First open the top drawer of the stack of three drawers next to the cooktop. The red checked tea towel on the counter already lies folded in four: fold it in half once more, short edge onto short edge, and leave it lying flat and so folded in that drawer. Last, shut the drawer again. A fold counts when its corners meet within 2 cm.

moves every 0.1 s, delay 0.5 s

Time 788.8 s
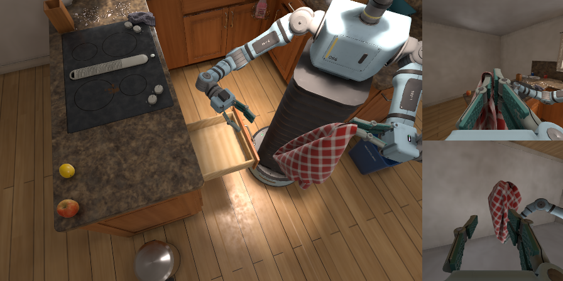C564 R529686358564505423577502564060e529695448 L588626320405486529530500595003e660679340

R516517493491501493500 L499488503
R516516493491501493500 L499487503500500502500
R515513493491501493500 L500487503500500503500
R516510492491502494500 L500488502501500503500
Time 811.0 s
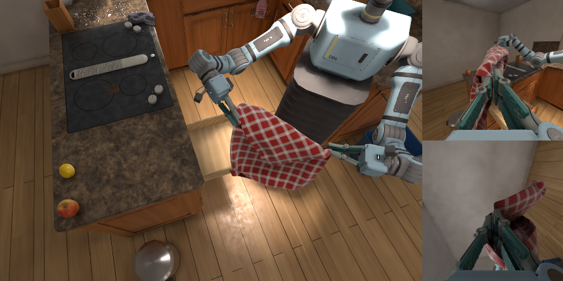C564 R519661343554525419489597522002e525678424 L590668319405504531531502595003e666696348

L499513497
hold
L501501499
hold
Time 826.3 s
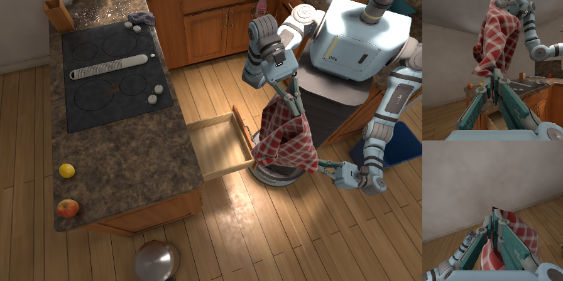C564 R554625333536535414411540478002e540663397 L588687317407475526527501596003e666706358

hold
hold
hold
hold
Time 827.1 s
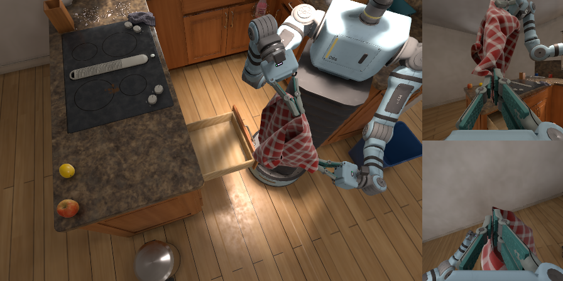C564 R554625333536535414411540478002e540663397 L588687317407475526527501596003e667706358

hold
hold
hold
hold
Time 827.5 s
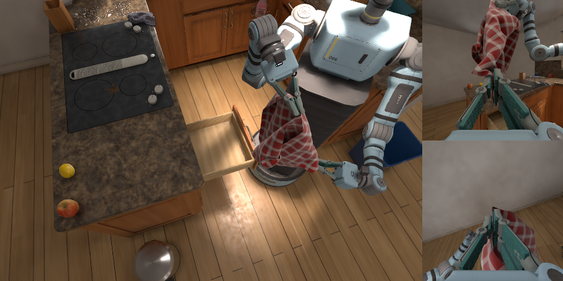C564 R554625333536535413411540478002e540663397 L589687317407475526527501596003e667706358

R501468501 L500468500
R501449502 L501450500
R501503503 L503501501
R499579502 L504572501
R498576501 L502568500
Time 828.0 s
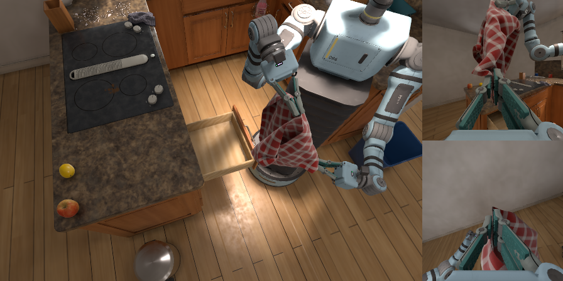C564 R554625333536535413411540478002e540663397 L589687317407475526527501596003e667706358

R496492499 L498487499
R497419498 L498418499
R503447502 L502448501
R506528504 L503529502
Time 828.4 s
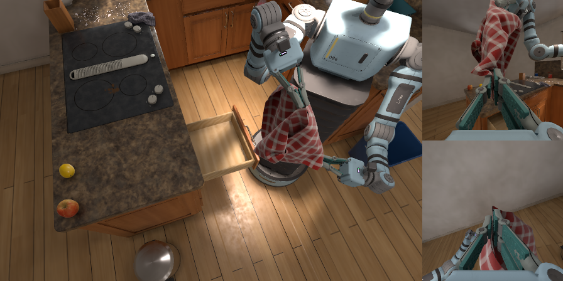C564 R555622334535534413410539479002e541655395 L589683318407474526527501596003e667705357

R504581502 L498580500
R499554500 L494552498
R495476499 L494474498
R496418499 L498418499
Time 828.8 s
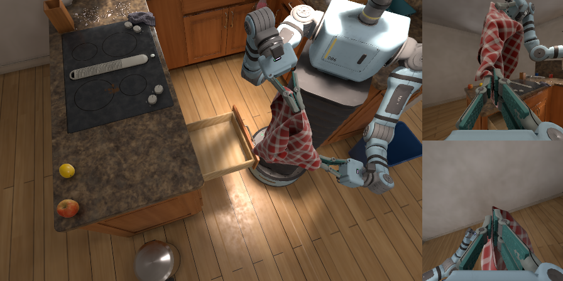C564 R553616332539536415411540477002e540657396 L588675317406477526527501596003e667705357

R504447502 L504448502
R507520502 L506522503
R504577498 L502579501
R499562496 L497564500
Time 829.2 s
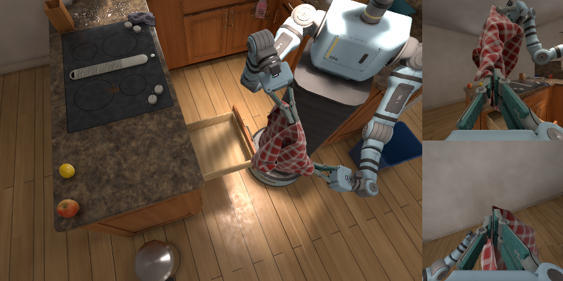C564 R554634333536534413411540478002e540675401 L588694317407473526527500596003e665705358

R495498496 L494499499
R497459499 L497460499
R502466502 L502468501
L505489502
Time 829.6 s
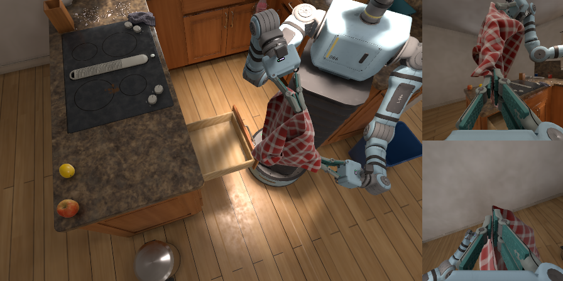C564 R555626334535534413410539479002e540661396 L589687317407473526527501596003e666705357

hold
R500500500
hold
hold
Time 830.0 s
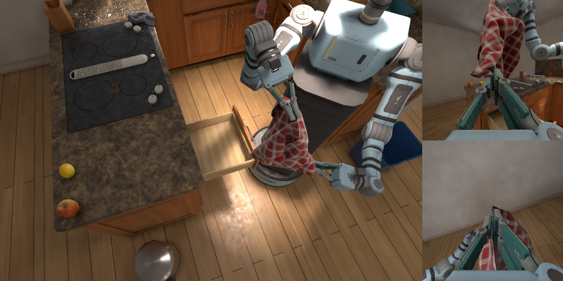C564 R553626332538535414411540478002e540665397 L587687316406476526527500596003e666706358

hold
hold
hold
hold
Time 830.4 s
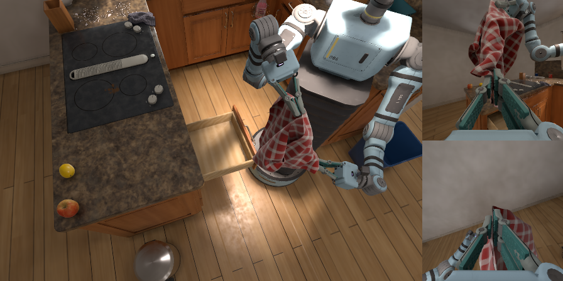C564 R555625333536535413411539478002e540664397 L588686317407474526527501596003e666705358

hold
hold
hold
hold
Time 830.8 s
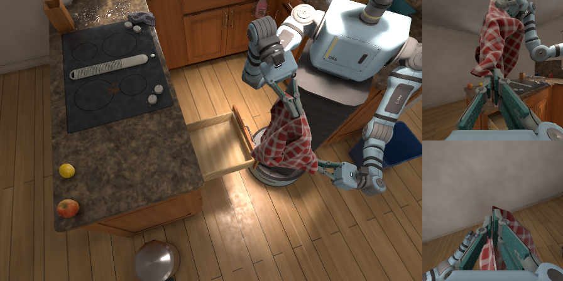C564 R554625332536535414411540478002e540663397 L588686317407475526527501596003e666705358

L501500501500500500526
hold
hold
L500499500
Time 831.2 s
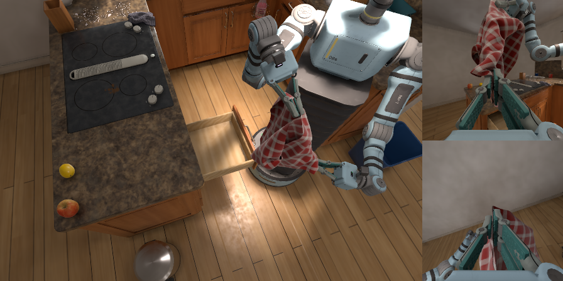C564 R554625332536535414411540478002e540663397 L588686317407475526527501596003e666705358

hold
hold
hold
hold
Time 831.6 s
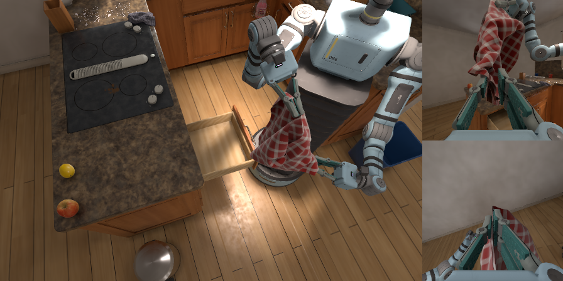C564 R554625332536534413411540478002e540663397 L588687317407475526527501596028e666706358

hold
L505501498500499500500
L510503496500499499500
L513503496499499499500
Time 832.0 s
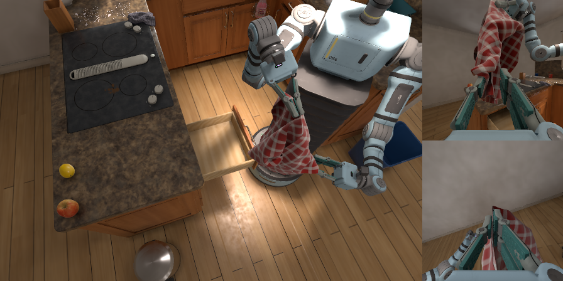C564 R554625332536535413411540478002e540663397 L588686317407475526527501596029e666705358

L514503497499499499500
L514503497500499498500
L513502497500499498500
L513500497
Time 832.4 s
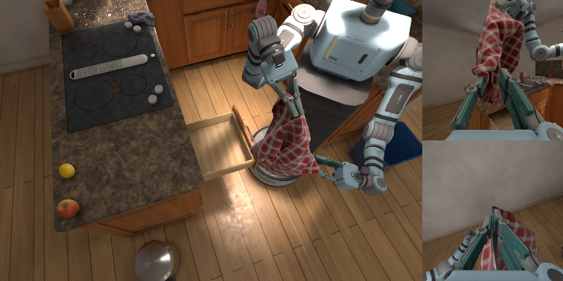C564 R554625332536534413411540478002e540663397 L589687316407475525526500597029e667706358

L514500498499499499500
L514499499
L515499499500498499500
L519496499500496497500
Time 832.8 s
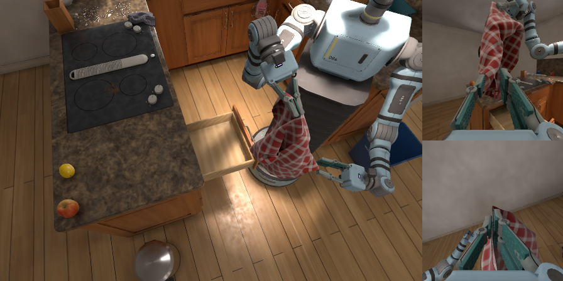C564 R554625332536535414411540478002e540663397 L595688315406478524524500597029e671706357

L524494500500494496500
L526491501499494497500
L526489502499494497500
L525490502499495497500
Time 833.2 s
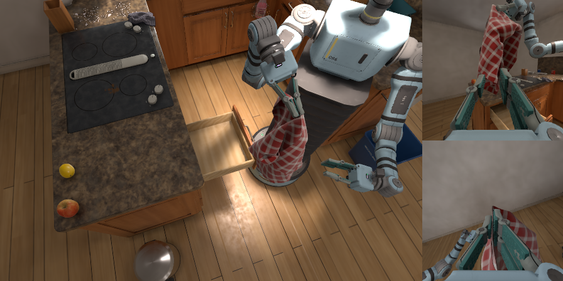C564 R554625332536534414411540478002e540663397 L601688314405479523523501597029e677707357

L525491502500495497500
L523491501500495498500
L521491501500495498500
L513494501
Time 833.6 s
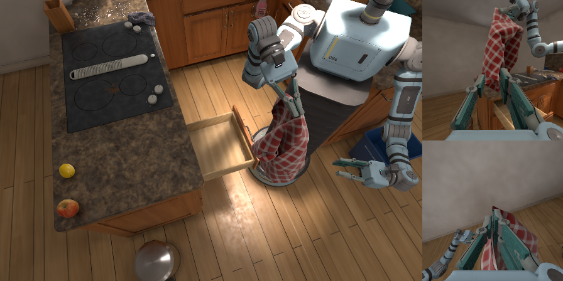C564 R554625332537534414411540478002e540663397 L611685314402485514514500599029e688709360

hold
hold
hold
hold
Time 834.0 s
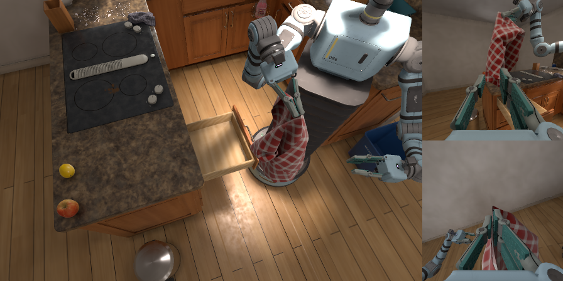C564 R554625332537534414411540478002e540663397 L621681314401491506506500600029e703707362

hold
hold
hold
hold
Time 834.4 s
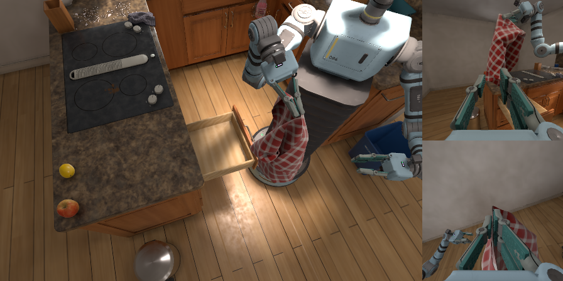C564 R554625332536535413411540478002e540663397 L623680314400491504504500600029e708705363

hold
hold
hold
hold
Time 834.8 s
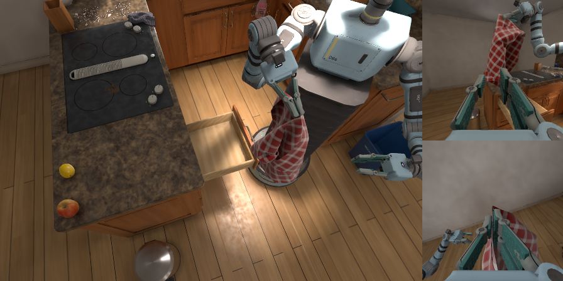C564 R554625332536535413411540478002e540663397 L623680314401491504504500600029e707706363

hold
hold
hold
hold
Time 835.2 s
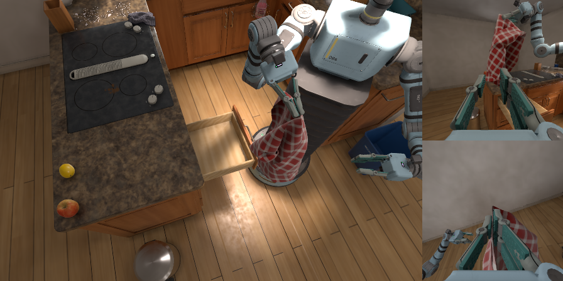C564 R554625332536535413411540478002e540663397 L623680314401491504504500600029e707706363

hold
hold
hold
hold
